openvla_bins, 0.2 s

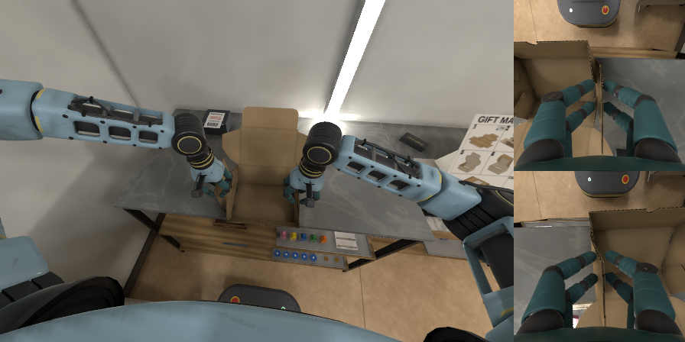R 124 74 543, -3 58 81, -99 -12 4, 11, tips 19 -12 129, 19 15 131, -19 16 132, -19 -10 129. L -117 54 551, 11 59 80, -99 -2 15, 10, tips 18 13 129, 19 -14 131, -19 -14 131, -19 13 130. Base. Head 7 53. Camera 616, 0 -60 -80

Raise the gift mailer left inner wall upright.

145 134 126 134 125 130 161 128 109 129 128 145 128 128 144 128 128 108 128 117 121 120 128 132 124 135 128 140 129 128 118 129 128 118 129 128 145 127 128 128 128 128 128
